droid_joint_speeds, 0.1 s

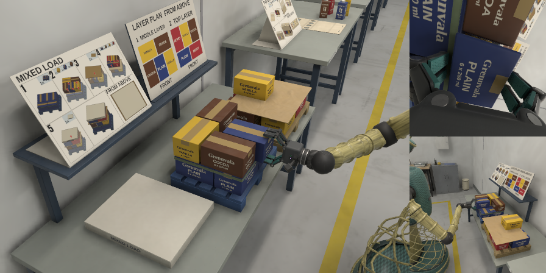R joints 36 6 103 102 -49 70 -13, 682 285 197, 97 24 1, -1 -1 100, 112. Torso joints 608. Base. Camera 65 1311 1040, 55 -61 -56, -74 -67 0

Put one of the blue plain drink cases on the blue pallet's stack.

[-0.05, 0.06, -0.06, 0.16, -0.04, 0.10, -0.03, 0.00, 0.000, 0.000, 0.000, 0.00]
